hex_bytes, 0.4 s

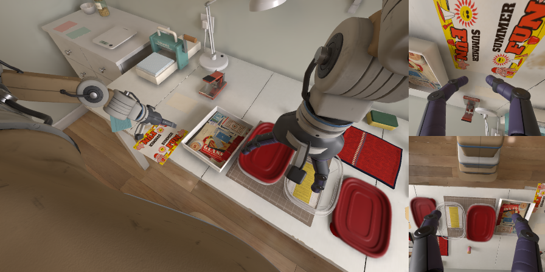R 150 337 148, 0 100 0, -84 0 55, 126, tips 0 -74 146, 0 74 147. L -145 578 438, 39 85 35, -87 22 44, 32, tips 0 25 146, 0 -24 147. Camera 1388, 0 83 55, 100 0 0

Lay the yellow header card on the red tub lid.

7FF800800800800800000800800800800800800A6077E659B0B67F444B70800800800800800800
